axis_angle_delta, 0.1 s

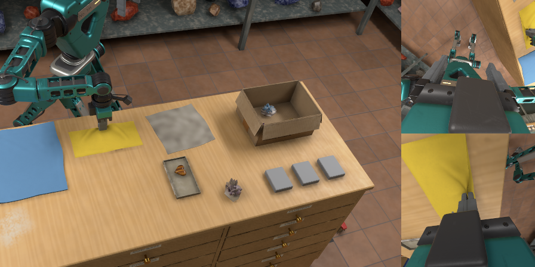R 372 -346 26, -1 0 -100, -70 71 0, 3. L 283 -21 317, 0 0 -100, 0 -100 0, 94. Camera 1009 -1305 1319, -18 64 -74, 90 42 14

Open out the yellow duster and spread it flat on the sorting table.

right position: 0.5 -0.5 0.5; gripper: 0.6
left position: 0.0 0.0 0.0
